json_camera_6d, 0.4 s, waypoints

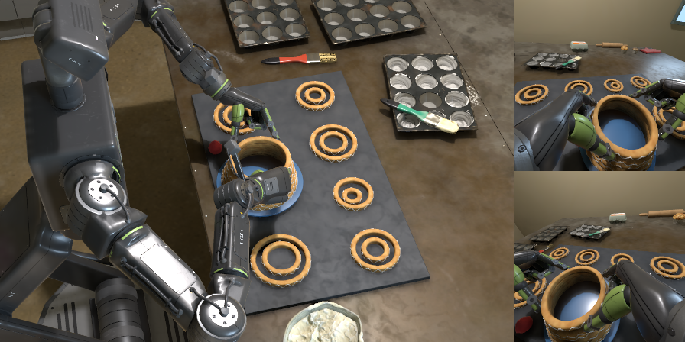R 23 12 1776, -15 -4 99, 97 -19 14, 64, tips 12 -7 124, 13 100 125, 6 44 66, -10 42 59, -21 40 54. L -4 -73 1847, 17 97 15, -97 19 -15, 64, tips 11 7 124, 13 -100 125, 6 -44 66, -10 -41 59, -22 -40 53. Base. Camera 2288, 0 -63 -77
{"right": {"position": [0.023, 0.012, 1.776], "rotation": [-0.178, -0.982, -0.071, 0.973, -0.186, 0.139], "gripper": 0.064, "thumb": [0.012, -0.007, 0.124], "index": [0.013, 0.100, 0.125], "middle": [0.006, 0.044, 0.066], "ring": [-0.010, 0.042, 0.059], "little": [-0.021, 0.040, 0.054]}, "left": {"position": [-0.004, -0.073, 1.847], "rotation": [0.172, 0.124, -0.977, -0.971, 0.190, -0.147], "gripper": 0.064, "thumb": [0.011, 0.007, 0.124], "index": [0.013, -0.100, 0.125], "middle": [0.006, -0.044, 0.066], "ring": [-0.010, -0.041, 0.059], "little": [-0.022, -0.040, 0.053]}, "base": [0.000, 0.000, 0.000]}

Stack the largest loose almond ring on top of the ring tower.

{"right": {"position": [0.021, 0.014, 1.780], "rotation": [-0.180, -0.981, -0.079, 0.971, -0.190, 0.144], "gripper": 0.049, "thumb": [0.017, 0.000, 0.126], "index": [0.015, 0.094, 0.127], "middle": [0.006, 0.044, 0.066], "ring": [-0.010, 0.042, 0.059], "little": [-0.021, 0.040, 0.054]}, "left": {"position": [-0.005, -0.068, 1.847], "rotation": [0.166, 0.120, -0.979, -0.972, 0.188, -0.142], "gripper": 0.050, "thumb": [0.016, 0.001, 0.126], "index": [0.015, -0.096, 0.126], "middle": [0.006, -0.044, 0.066], "ring": [-0.011, -0.041, 0.059], "little": [-0.022, -0.040, 0.053]}, "base": [0.000, 0.000, 0.000]}
